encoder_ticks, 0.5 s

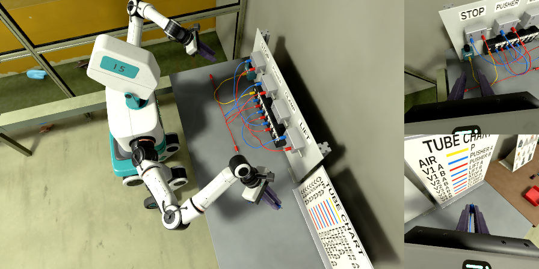R joints 129 72 -100 93 -115 96 56, 516 -565 1073, 48 -47 -74, -70 -72 0, 14. L joints 149 54 -108 120 -81 76 58, 467 193 1099, 67 -11 -74, -15 -99 1, 34. Torso joints 231. Base. Camera 226 -708 2109, 8 44 -90, 97 -24 -3
3517,2871,914,3107,742,3139,2683,14,3741,2659,824,3414,1127,2914,2708,34,231,0,0,2048

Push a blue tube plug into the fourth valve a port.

3540,2793,954,3175,851,3141,2671,0,3748,2673,824,3420,1134,2926,2699,34,229,0,0,2048
